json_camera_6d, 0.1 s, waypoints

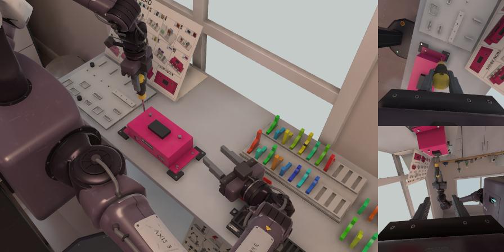R 71 79 970, -62 -57 54, -78 45 -43, 50. L -158 -138 1211, 1 63 78, 45 -69 56, 31. Base. Camera 1038, 0 -63 -77
{"right": {"position": [0.071, 0.079, 0.970], "rotation": [0.002, 0.687, 0.726, -0.781, 0.455, -0.427], "gripper": 0.050}, "left": {"position": [-0.158, -0.138, 1.211], "rotation": [-0.892, -0.347, 0.290, 0.452, -0.695, 0.559], "gripper": 0.031}, "base": [0.000, 0.000, 0.000]}

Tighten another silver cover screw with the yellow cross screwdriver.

{"right": {"position": [0.071, 0.079, 0.971], "rotation": [-0.002, 0.693, 0.721, -0.784, 0.447, -0.431], "gripper": 0.050}, "left": {"position": [-0.160, -0.138, 1.212], "rotation": [-0.592, -0.626, 0.507, 0.806, -0.455, 0.378], "gripper": 0.000}, "base": [0.000, 0.001, 0.000]}
